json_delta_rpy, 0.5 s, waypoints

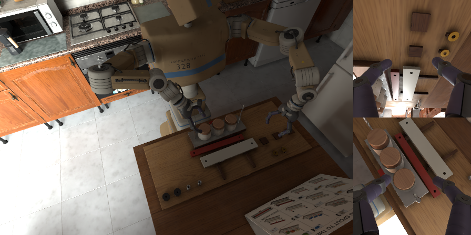R 407 -96 185, 34 49 -81, 81 -58 -1, 71, tips 0 -44 146, 0 43 146. L 525 245 99, 4 -31 -95, 99 13 0, 69, tips 0 43 146, 0 -43 146. Base. Camera 860 -330 963, -55 14 -82, 35 94 -7

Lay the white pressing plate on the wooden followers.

{"right": {"position": {"x": 11.7, "y": -7.9, "z": -1.4}, "rotation": {"roll": -6.8, "pitch": 4.7, "yaw": -19.5}, "grip": 0.55, "thumb": {"thumb_x": 0.0, "thumb_y": 1.0, "thumb_z": 0.0}, "index": {"index_x": 0.0, "index_y": -1.0, "index_z": 0.0}}, "left": {"position": {"x": 10.8, "y": -96.6, "z": 0.0}, "rotation": {"roll": -6.0, "pitch": -1.2, "yaw": -6.7}, "thumb": {"thumb_x": 0.0, "thumb_y": 0.1, "thumb_z": 0.0}, "index": {"index_x": 0.0, "index_y": -0.3, "index_z": 0.0}}, "base": {"forward": 0.0, "left": 0.2, "turn_left": 0.0}}
